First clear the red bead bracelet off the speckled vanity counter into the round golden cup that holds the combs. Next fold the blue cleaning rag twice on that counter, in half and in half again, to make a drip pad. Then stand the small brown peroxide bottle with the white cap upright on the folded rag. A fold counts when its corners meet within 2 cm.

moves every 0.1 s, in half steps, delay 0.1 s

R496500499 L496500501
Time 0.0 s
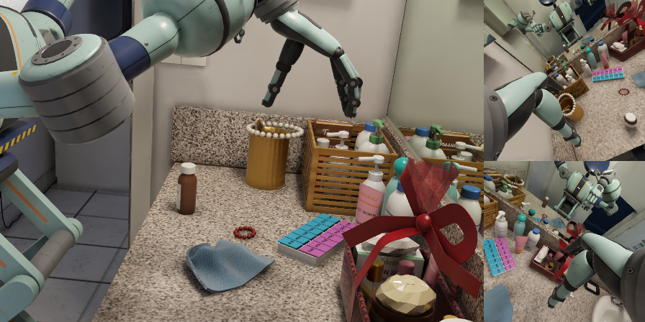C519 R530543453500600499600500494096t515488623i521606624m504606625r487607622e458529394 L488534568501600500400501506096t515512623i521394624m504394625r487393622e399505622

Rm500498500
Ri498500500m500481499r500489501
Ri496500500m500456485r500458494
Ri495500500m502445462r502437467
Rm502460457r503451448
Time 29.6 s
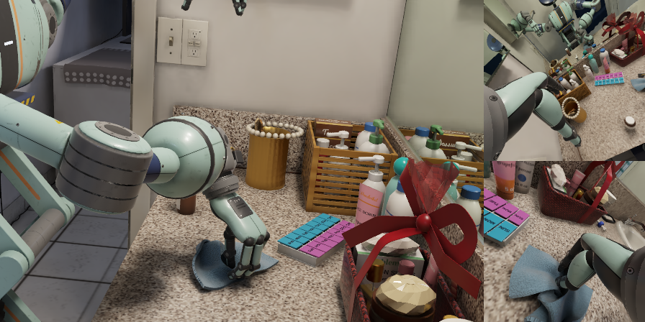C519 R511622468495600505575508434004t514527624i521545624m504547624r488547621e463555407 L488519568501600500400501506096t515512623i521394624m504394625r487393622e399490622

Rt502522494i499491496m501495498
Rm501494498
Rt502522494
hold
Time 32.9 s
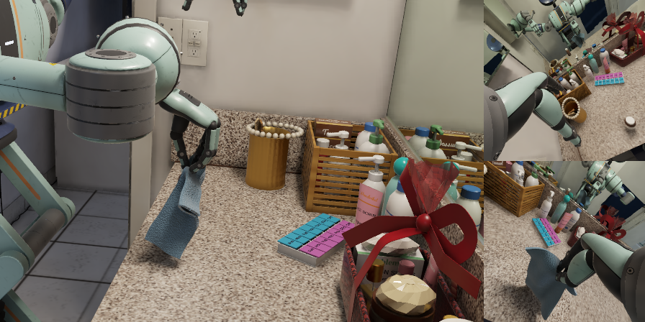C519 R488581485500600500600500495001t517530624i523546624m504546625r488547621e464533404 L488519568501600500400501506096t515512623i521394624m504394625r487393622e399490622

hold
hold
hold
hold
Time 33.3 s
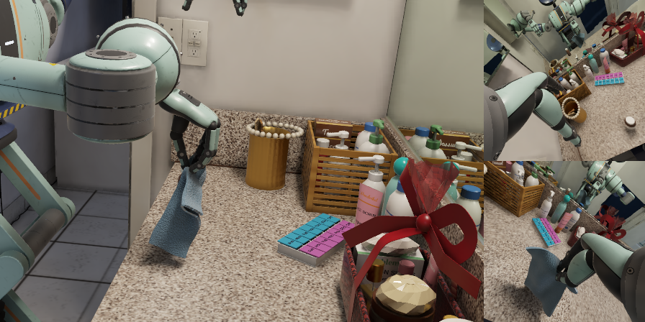C519 R488581485500600500600500495001t517530624i523546624m504546625r488547621e464533404 L488519568501600500400501506096t515512623i521394624m504394625r487393622e399490622

hold
hold
hold
hold
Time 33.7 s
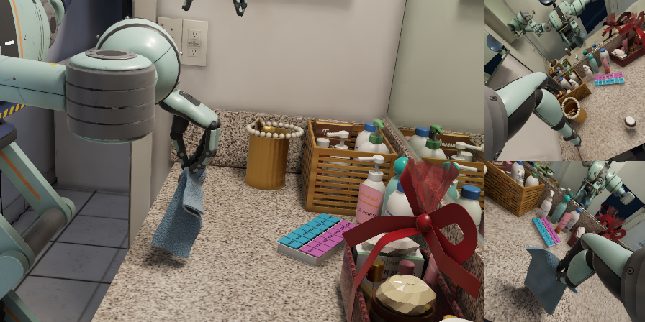C519 R488581485500600500600500495001t517530624i523546624m504546625r488547621e464533404 L488519568501600500400501506096t515512623i521394624m504394625r487393622e399490622

hold
hold
hold
hold
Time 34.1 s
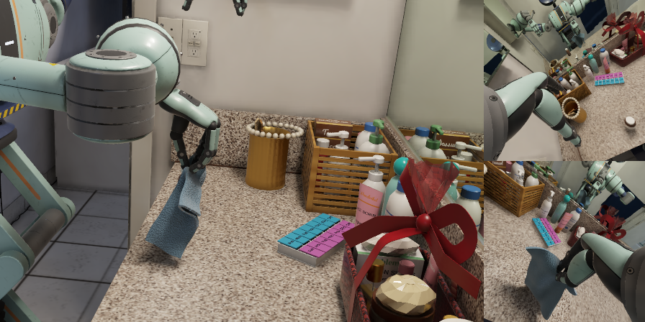C519 R488581485500600500600500495001t517530624i523546624m504546625r488547621e464533404 L488519568501600500400501506096t515512623i521394624m504394625r487393622e399490622

hold
hold
hold
hold
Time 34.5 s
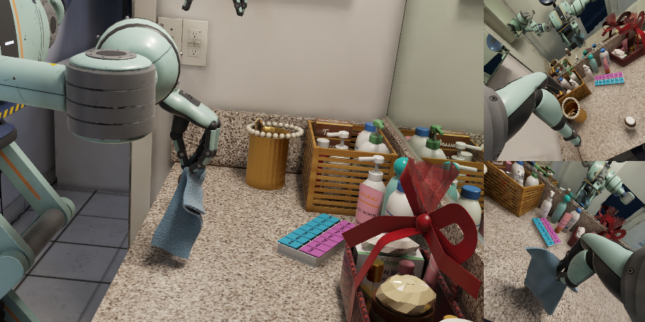C519 R488581485500600500600500495001t517530624i523546624m504546625r488547621e464533404 L488519568501600500400501506096t515512623i521394624m504394625r487393622e399490622

hold
hold
hold
hold
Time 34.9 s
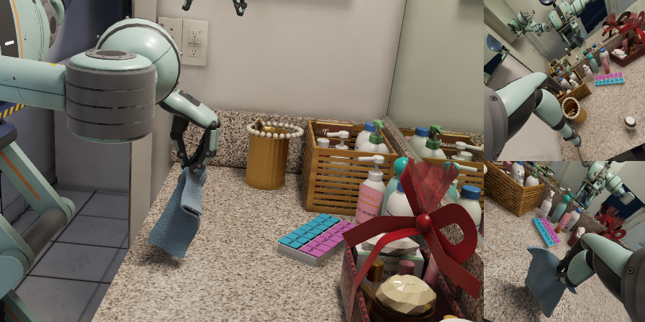C519 R488581485500600500600500495001t517530624i523546624m504546625r488547621e464533404 L488519568501600500400501506096t515512623i521394624m504394625r487393622e399490622

hold
hold
hold
hold
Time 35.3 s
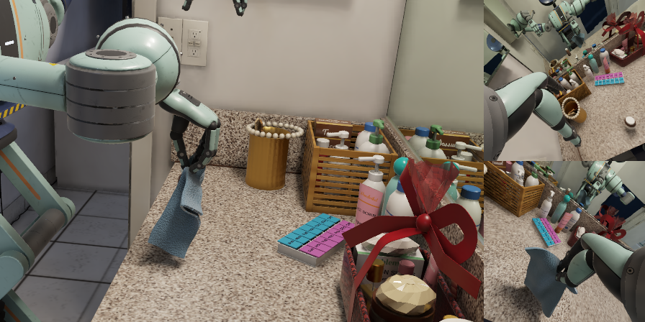C519 R488581485500600500600500495001t517530624i523546624m505546625r488547621e464533404 L488519568501600500400501506096t515512623i521394624m504394625r487393622e399490622

hold
hold
hold
hold
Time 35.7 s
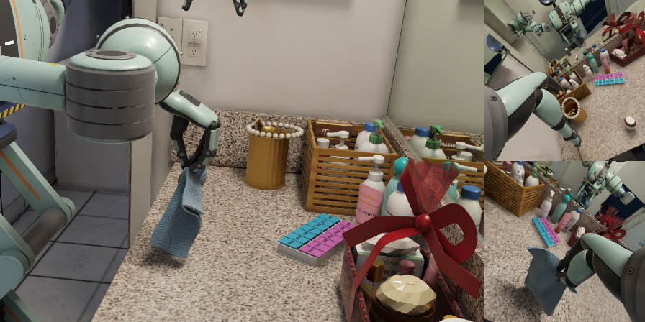C519 R488581485500600500600500495001t517530624i523546624m505546625r488547621e464533404 L488519568501600500400501506096t515512623i521394624m504394625r487393622e399490622

hold
hold
hold
hold
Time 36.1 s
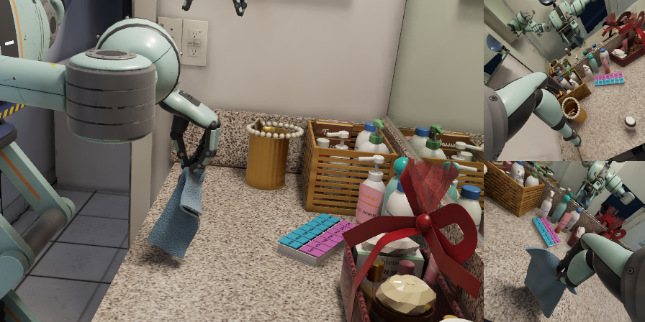C519 R488581485500600500600500495001t517530624i523546624m505546625r488547621e464533404 L488519568501600500400501506096t515512623i521394624m504394625r487393622e399490622

hold
hold
hold
hold
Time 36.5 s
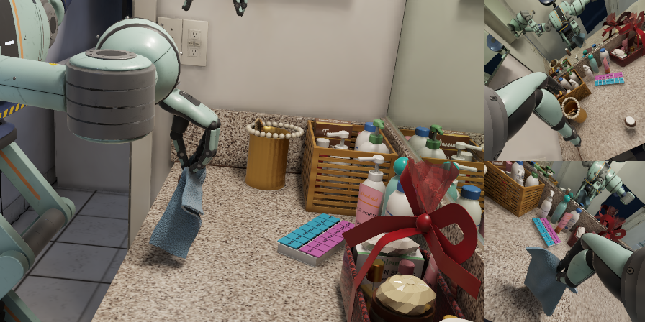C519 R488581485500600500600500495001t517530624i523546624m505546625r488547621e464533404 L488519568501600500400501506096t515512623i521394624m504394625r487393622e399490622

hold
hold
hold
hold
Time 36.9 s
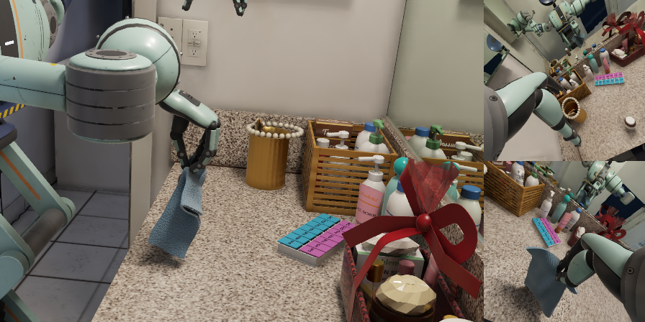C519 R488581485500600500600500495001t517530624i523546624m505546625r488547621e464533404 L488519568501600500400501506096t515512623i521394624m504394625r487393622e399490622

hold
hold
hold
hold
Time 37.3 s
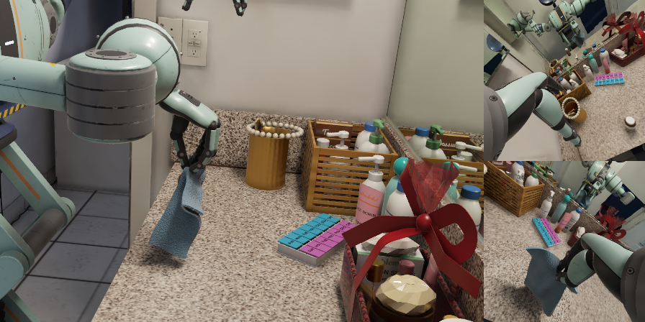C519 R488581485500600500600500495001t517530624i523546624m505546625r488547621e464533404 L488519568501600500400501506096t515512623i521394624m504394625r487393622e399490622

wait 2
R494498502
R476500503502500506500
R453502504502500512500
R430506504500500521500
R414510505501500525500e501492504 Le519486488
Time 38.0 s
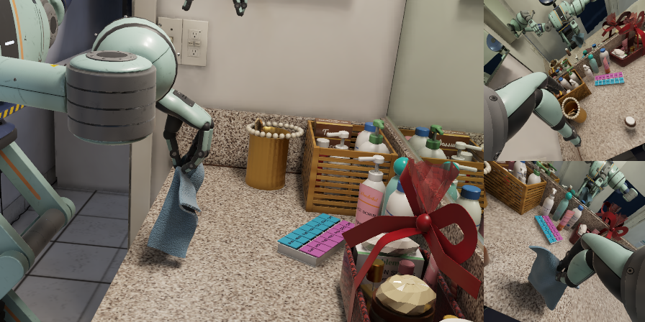C519 R481581485494600501600506495001t517530624i523546624m505546625r488547621e465534404 L488519568501600500400501506096t515512623i521394624m504394625r487393622e399490622

R409522504502500527500e502498501
R418538504501500525500e501522502
R444564502501500516500
R473588502
